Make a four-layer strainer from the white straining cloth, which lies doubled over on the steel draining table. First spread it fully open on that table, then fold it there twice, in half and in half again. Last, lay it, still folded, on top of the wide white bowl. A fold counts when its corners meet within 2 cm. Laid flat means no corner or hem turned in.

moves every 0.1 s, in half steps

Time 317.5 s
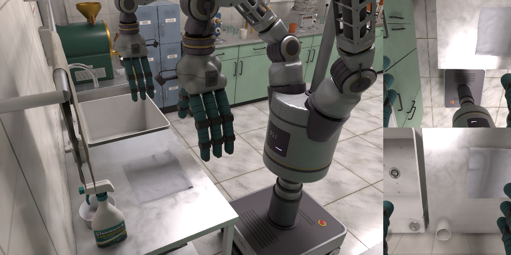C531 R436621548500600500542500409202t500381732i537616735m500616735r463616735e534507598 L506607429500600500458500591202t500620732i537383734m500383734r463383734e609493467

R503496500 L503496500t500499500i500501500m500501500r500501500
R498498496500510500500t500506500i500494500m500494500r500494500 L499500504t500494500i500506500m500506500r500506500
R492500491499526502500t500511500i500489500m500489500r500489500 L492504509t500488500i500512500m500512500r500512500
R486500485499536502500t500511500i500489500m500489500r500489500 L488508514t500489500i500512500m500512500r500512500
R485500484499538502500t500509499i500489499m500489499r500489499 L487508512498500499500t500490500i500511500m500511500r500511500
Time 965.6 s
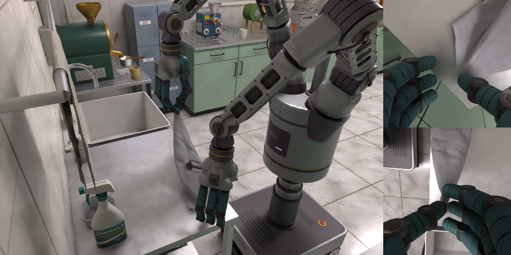C531 R482635522500600500413500450000t500485731i537504733m500513736r463502733e563489573 L522700429493598482534519592038t500535731i537468735m500468734r463468735e598528428

R487500497500488500500 Lt500512504
R467500490500474500500
R452504485500466500500
R448508484500464500500 Lt500512504
R448512484499464502500 Lt500511504
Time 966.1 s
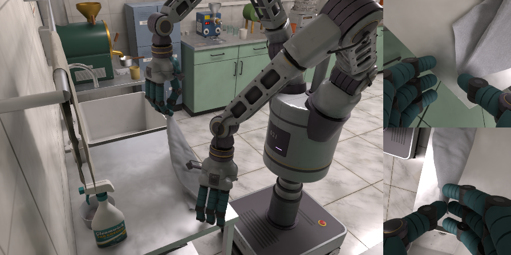C531 R472637518501600501429501429000t500485731i537504733m500513736r463502733e556494570 L522700429493598482534519592037t500534731i537468735m500468734r463468735e598528428

R449512482497464500500
R448514481499462502500e456538478
R445516481499462502500e457540476
R445522478497464503500
R442528479497464503500
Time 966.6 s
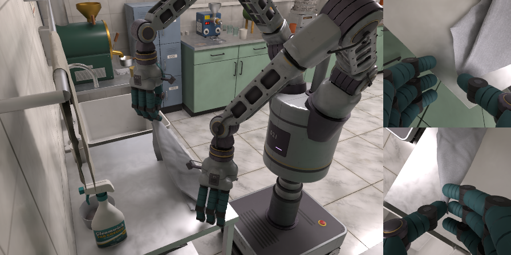C531 R457642513501600501457501410000t500485731i537504733m500513736r463502733e544504565 L522700429493598482534519592037t500534731i537468735m500468734r463468735e598528428

R440536477497464503500 Lt500511503
R439544476497464503500
R437552475497464503500
R437556475497464503500
R455540482497476503500
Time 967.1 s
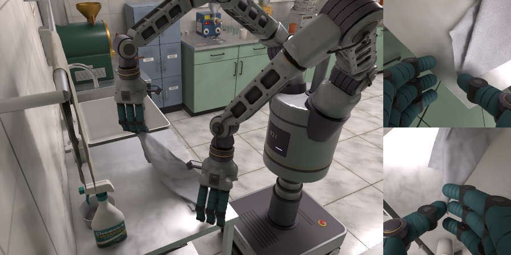C531 R441655507502600501490501401000t500485731i537504733m500513736r463502733e529522560 L522700429493598482534519592037t500534731i537468735m500468734r463468735e598528428

R481518494498490506500
Lt500511504
R504492501 Lt500510504
hold
hold
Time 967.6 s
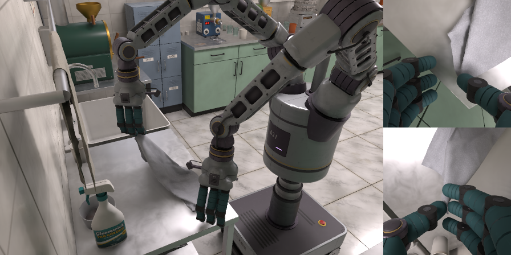C531 R440656506500600500491500400000t500485731i537504733m500513736r463502733e528523559 L522700429493598482534519592036t500533731i537468735m500468734r463468735e598528428

hold
R502498501
hold
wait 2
R487524494500488500500
R471550488500478500500
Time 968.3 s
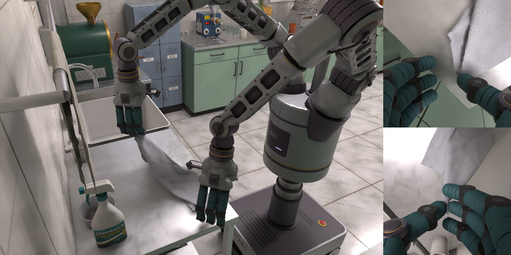C531 R439657506499600500494500400000t500485731i537504733m500513736r463502733e527525559 L522700429493598482534519592037t500533732i537468735m500468734r463468735e598528428

R463570484501474498500
R462568483498474499500 Lt500511503
R465566485499474502500
R465564485497474503500
R466564484497472503500
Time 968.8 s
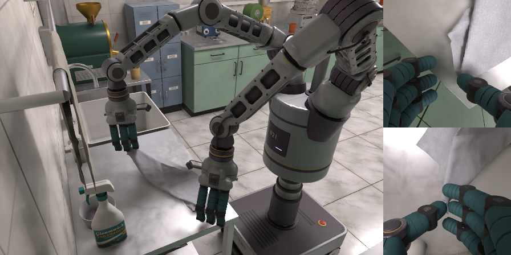C531 R429675501502600501518501402000t500485731i537504733m500513736r463502733e516545554 L522700429493598482534519592037t500533731i537468735m500468734r463468735e598528428

R463564484497472503500
R463566484497474503500
R468562485497476503500
R479538490
R493512496498494506500
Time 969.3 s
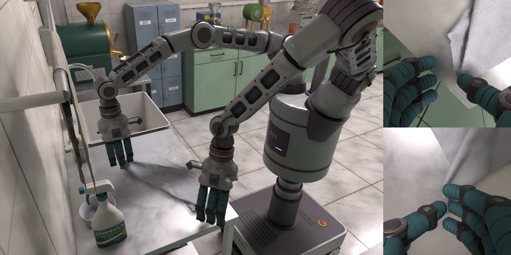C531 R420691498502600501539500408000t500485731i537504733m500513736r463502733e510566551 L522700429493598482534519592037t500533731i537468735m500468734r463468735e598528428

hold
hold
hold
hold
Lt500510503
hold
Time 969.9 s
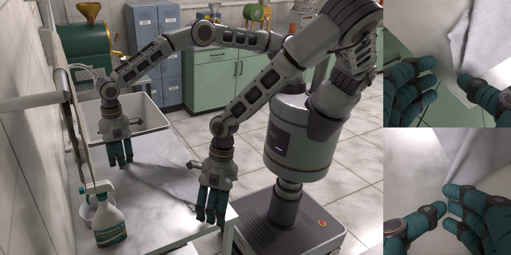C531 R420691497500600500539500408000t500485731i537504733m500513736r463502733e510563551 L522700429493598482534519592037t500533731i537468735m500468734r463468735e598528428

L504496501e496506499
L504464501e511486502
L503438500
L500426503t500498500
L503440505t500494498
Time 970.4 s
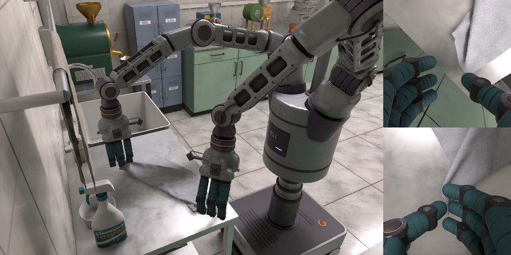C531 R420691497500600500539500408000t500485731i537504733m500513736r463502733e510563551 L522688429492598480533521592044t500541734i537468735m500468734r463468735e603521430

L502462504500502497500t500493498
R500498503497500500500 L500478506500506497500
R500498503493502499500 L501482508501510498500t500497499
R502496504490502499500 L503482515503516497500
R502494504487500499500 L504480520503520497500
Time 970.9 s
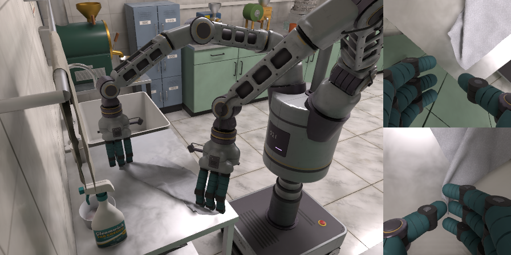C531 R420691497500600495539495408000t500485731i537504733m500513736r463502733e510562554 L522683431492598482543519588039t500535732i537468735m500468734r463468735e607518431

R502496504486500498500 L506484524504524495500
R502498507483502498500 L505486525504528495500
R500498506480502499500 L504488530502532494500e505512485
R501496508479502497500 L505488534504534493500
R500496506477502499500 L505490534505536494500
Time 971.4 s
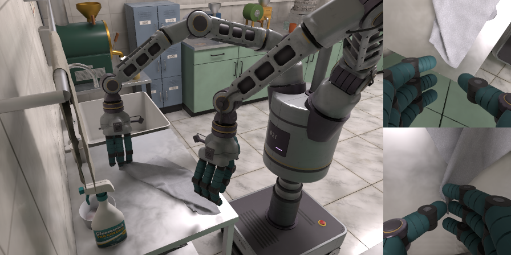C531 R420691498501598480537481409000t500485731i537504733m500513736r463502733e507558565 L523680439493599487567515573038t500535732i537468735m500468734r463468735e610517429

R500498506476502497500 L504490532505538494500
R502498507477502496500 L504492535505538494500
R501498508477502496500 L504494535507536492500
R500498506476500497500 L504494535507536492500
R500498506476500497500 L504494532505538494500
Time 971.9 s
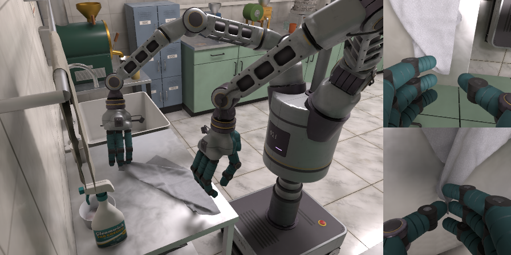C531 R419691498502592461536463414000t500485731i537504733m500513736r463502733e504558580 L524679448495600494589507546038t500535732i537468735m500468734r463468735e611519427

R500498506476502497500 L504496535505538494500e492526482
R500498506476502497500 L505498534505536494500
R502498504476502497500 L505498534505536494500
R502498504476502497500 L502498534505538494500
R500498506480502499500 L502498528505530494500
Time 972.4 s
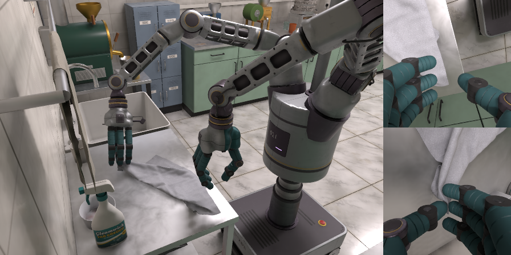C531 R419691499503583444534446423000t500486731i537504733m500513736r463502733e501563595 L525678457499600499599501512038t500535732i537468735m500468734r463468735e610523424

L503498515504514495500
hold
R504496498498500499500
Re497510485
hold
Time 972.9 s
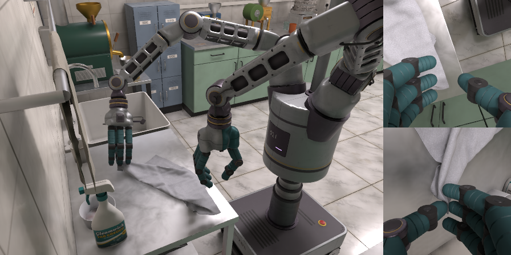C531 R419691499503581441533444425000t500486731i537504733m500513736r463502733e501565598 L525679458500600500600500509038t500535732i537468735m500468734r463468735e609524423

R503496500
hold
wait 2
R503494500 L504496498
R504494498 L505496497
L504496498
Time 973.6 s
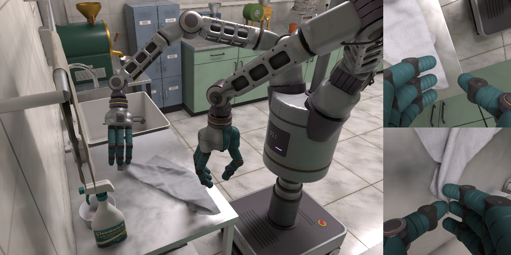C531 R419691498503581441533444424000t500486731i537504733m500513736r463502733e501564597 L525678457500600500600500509038t500535732i537468735m500468734r463468735e609524423

hold
hold
hold
R502496501499488510500 L490494512499510502500
R503496500500476518500 L478490523499518502500
R502496501499470523500 L471490530500522500500
